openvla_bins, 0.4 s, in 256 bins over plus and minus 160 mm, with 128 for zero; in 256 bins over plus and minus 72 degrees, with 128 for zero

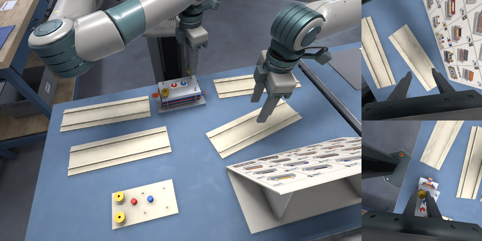R 38 -190 694, 5 57 82, 41 74 -54, 25. L 239 -37 586, 5 57 82, 1 82 -57, 68. Base. Camera 603, -5 -57 -82

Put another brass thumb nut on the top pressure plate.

128 128 130 128 127 127 0 128 128 128 128 128 128 135 128 128 128
